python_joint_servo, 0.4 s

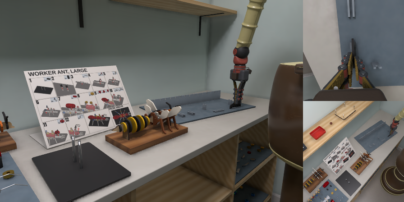R joints 9 25 50 83 0 21 -108, 541 -78 52, 0 0 -100, 99 17 0, 5. Torso joints 352. Base. Camera -431 849 338, 90 -36 -23, -37 -93 0
arm.servo_j([0.153, 0.438, 0.879, 1.449, -0.001, 0.369, -1.893])
arm.gripper.move(0.005)
torso.move(0.352)
base.move(0.000, 0.000, 0.000)

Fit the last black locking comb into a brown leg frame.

arm.servo_j([0.154, 0.398, 0.869, 1.475, -0.001, 0.394, -1.894])
arm.gripper.move(0.000)
